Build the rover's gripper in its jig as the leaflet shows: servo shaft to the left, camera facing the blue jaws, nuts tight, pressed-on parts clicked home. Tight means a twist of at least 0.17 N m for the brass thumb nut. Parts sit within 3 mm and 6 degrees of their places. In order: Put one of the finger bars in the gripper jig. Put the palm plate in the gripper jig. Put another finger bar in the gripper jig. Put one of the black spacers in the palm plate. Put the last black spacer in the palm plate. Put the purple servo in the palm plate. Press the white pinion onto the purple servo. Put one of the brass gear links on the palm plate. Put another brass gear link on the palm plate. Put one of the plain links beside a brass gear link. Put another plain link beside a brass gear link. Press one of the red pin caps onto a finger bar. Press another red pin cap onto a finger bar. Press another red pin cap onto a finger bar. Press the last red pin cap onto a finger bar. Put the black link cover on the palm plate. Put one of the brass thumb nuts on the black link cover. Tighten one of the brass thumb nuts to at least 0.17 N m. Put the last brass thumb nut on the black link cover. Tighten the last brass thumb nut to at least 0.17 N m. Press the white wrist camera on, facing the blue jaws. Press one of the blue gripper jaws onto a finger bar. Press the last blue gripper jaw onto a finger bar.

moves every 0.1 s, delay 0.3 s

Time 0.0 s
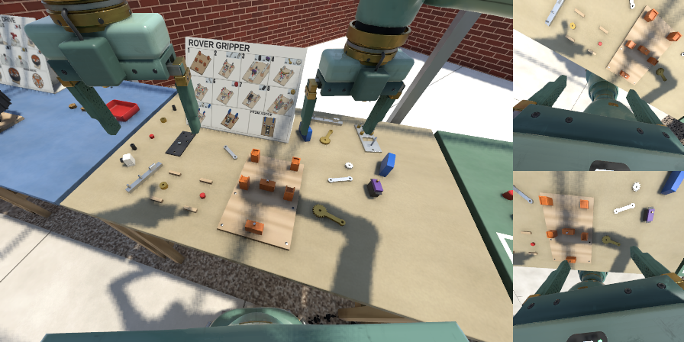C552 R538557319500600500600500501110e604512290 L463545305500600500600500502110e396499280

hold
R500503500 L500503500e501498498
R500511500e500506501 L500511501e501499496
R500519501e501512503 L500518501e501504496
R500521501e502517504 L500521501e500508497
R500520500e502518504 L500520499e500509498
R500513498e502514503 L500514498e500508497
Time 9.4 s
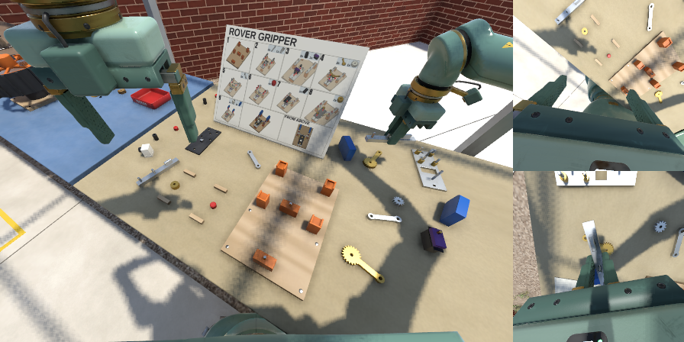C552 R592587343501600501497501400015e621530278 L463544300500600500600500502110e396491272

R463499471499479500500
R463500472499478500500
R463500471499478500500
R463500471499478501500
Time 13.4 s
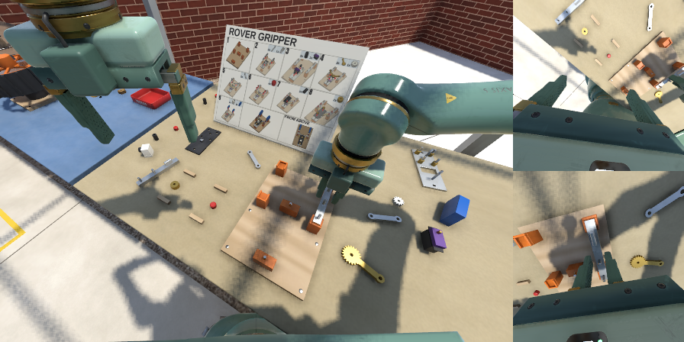C552 R540588303500600501587500451023e611527288 L463544300500600500600500502110e396491272

R540502516500538500505
R540505516500538499500
R540504515500538499505
R541505515500538500500
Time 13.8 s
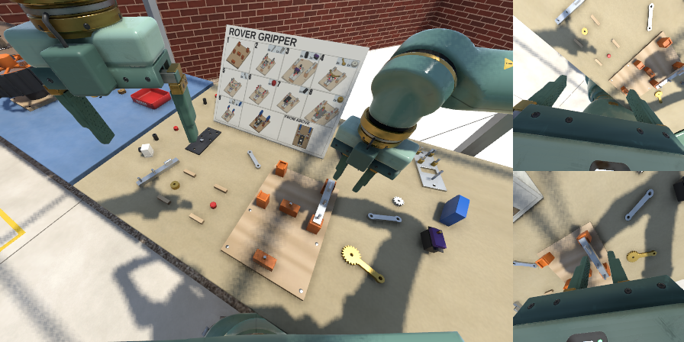C552 R551581307500600500566500425033e618525280 L463544300500600500600500502110e396491272

R542505515500538500505
R541505516500538499500
R540504517500538499506
R539504516501538499500
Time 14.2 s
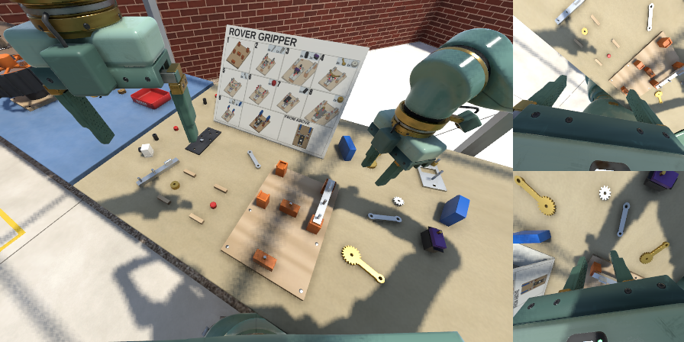C552 R569583313499600500513500401043e627529270 L463544300500600500600500502110e396491272

R539505515501538499505
R540505515500538499500
R539503515500538499505
R540503516501538499500
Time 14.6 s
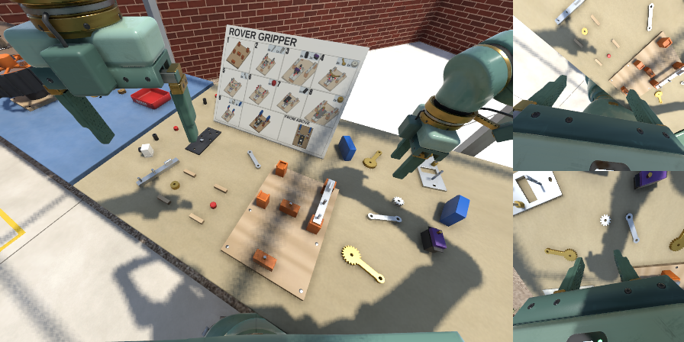C552 R586585320499600500456499410054e631532263 L463544300500600500600500502110e396491272

R540504516501538499506
R540505516500538500500
R539506517500537500504
R538506517501536499500
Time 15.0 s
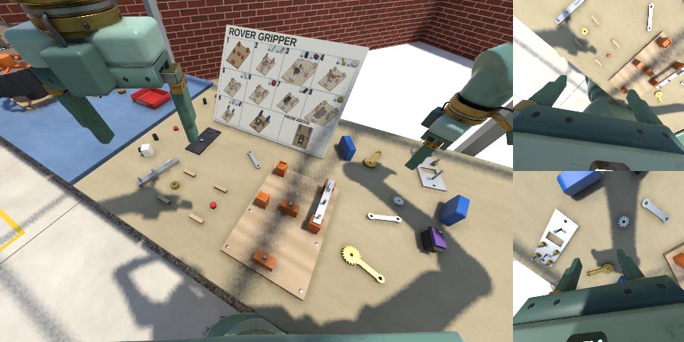C552 R604587327500600500414500449064e632534260 L463544300500600500600500502110e396491272

R534507515501533499500
R524510511501524499500
R514512508500514499500
R507507504500506499500
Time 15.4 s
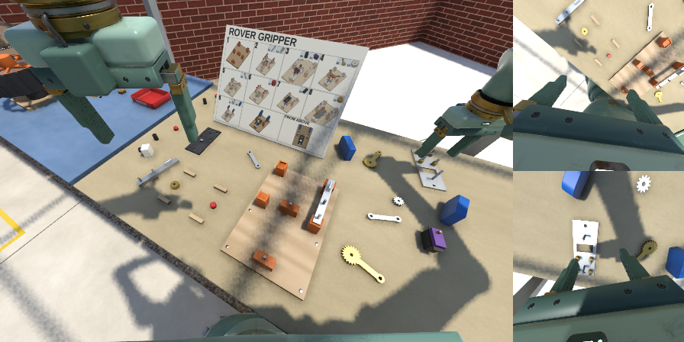C552 R621589334499600499400499504074e631536262 L463544300500600500600500502110e396491272

R502502501501501499505
hold
R499499500500500500497
R499499500
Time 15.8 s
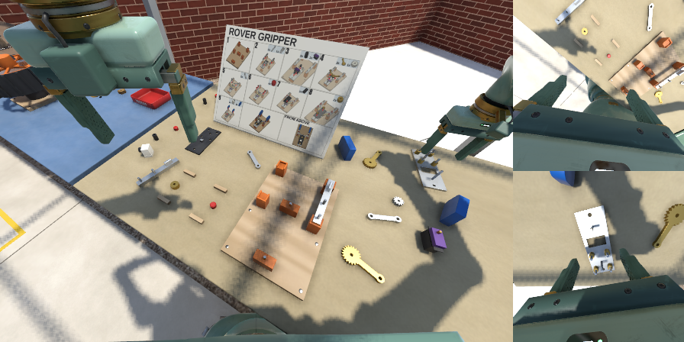C552 R629594337500600499404500529074e630537265 L463544300500600500600500502110e396491272

hold
hold
hold
hold
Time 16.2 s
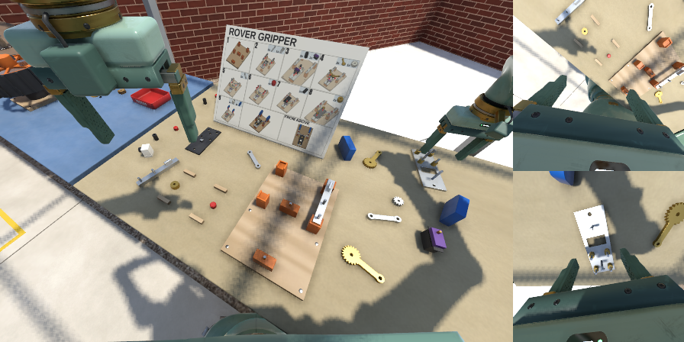C552 R629594337500600500404500529076e630537265 L463544300500600500600500502110e396491272

R500509500
R500518500
R500523499
R501523499
R501520500
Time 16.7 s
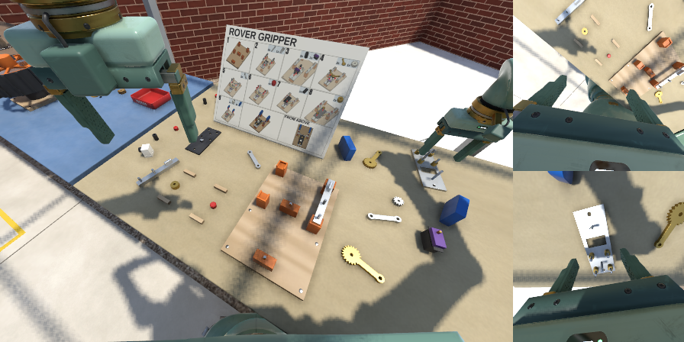C552 R629596338500600500404500529076e630538265 L463544300500600500600500502110e396491272

R500516500501499500500
R500509499
hold
hold
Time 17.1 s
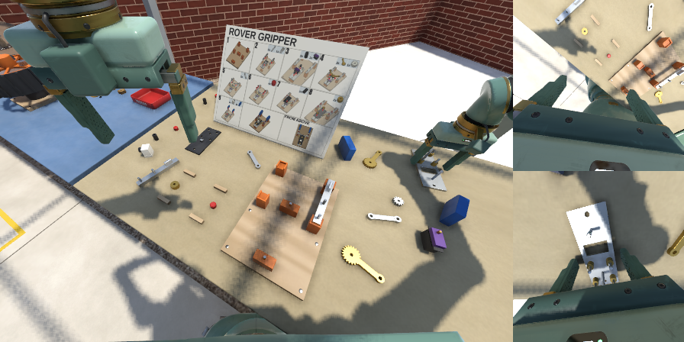C552 R629606338500600500404500529076e629542266 L463544300500600500600500502110e396491272

R500499500500500500469
hold
hold
hold
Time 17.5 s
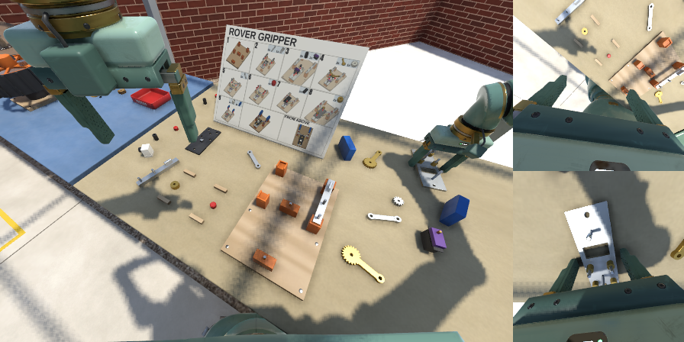C552 R629607337500600500404500528076e629543266 L463544300500600500600500502110e396491272

R499498499
R499491499
R499483499
R500481499
R500483500
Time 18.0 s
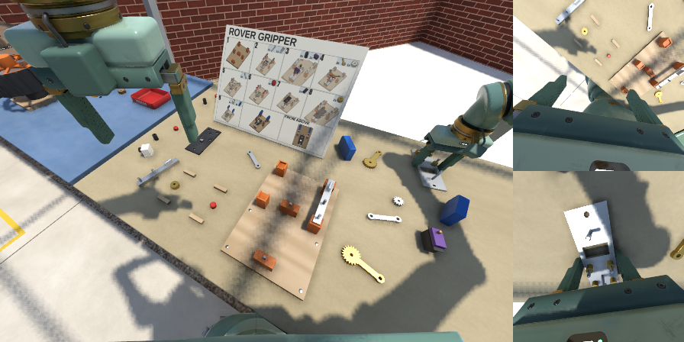C552 R629607337500600500404500528058e629542266 L463544300500600500600500502110e396491272

R500490500
hold
hold
R496481498
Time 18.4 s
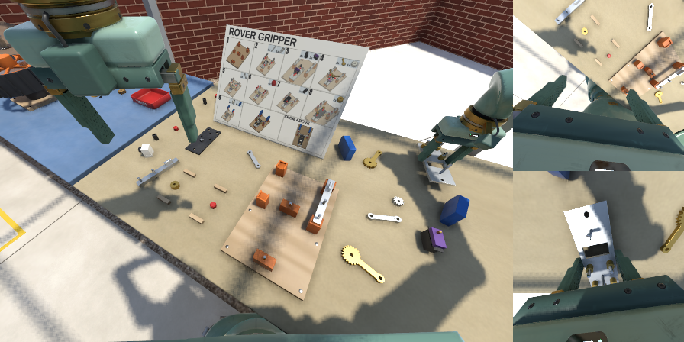C552 R629600337500600500404500528058e630540265 L463544300500600500600500502110e396491272

R490464495500501500500
R477463489500502500500
R464472484500502500500
R454483480499502500500
